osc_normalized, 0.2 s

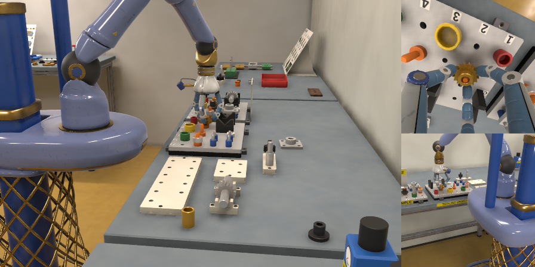R 389 261 49, -1 -3 -100, 16 99 -3, 37, tips 0 -30 147, 22 11 146, -22 11 146. Base. Camera 578 -1182 446, -14 94 -30, 99 14 -1

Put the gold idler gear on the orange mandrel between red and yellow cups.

[0.000, 0.002, -0.020, 0.000, 0.000, 0.000, 0.69, 0.000, 0.000, 0.000, 0.000, 0.000, 0.000, 0.000, 0.000, 0.000, 0.000, 0.000, 0.000]
